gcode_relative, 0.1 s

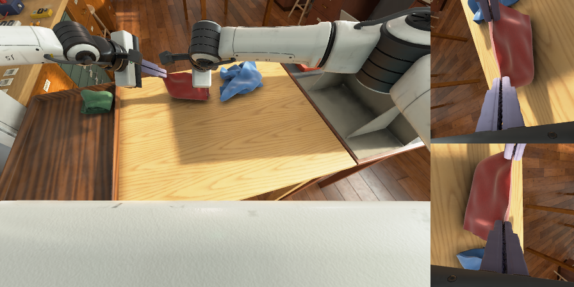R 630 64 141, 65 18 -74, 75 0 66, 2. L 631 186 140, 61 -35 -71, -76 1 -65, 3. Base. Head 0 60. Camera 137 0 510, 50 0 -87, 0 -100 0

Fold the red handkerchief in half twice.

T1 G91 G1 X-9.4 Y-0.6 Z-3.6 A0.0 B0.0 C0.0 S0.0
T2 G91 G1 X-8.7 Y0.8 Z-3.7 A0.0 B0.0 C0.0 S0.0
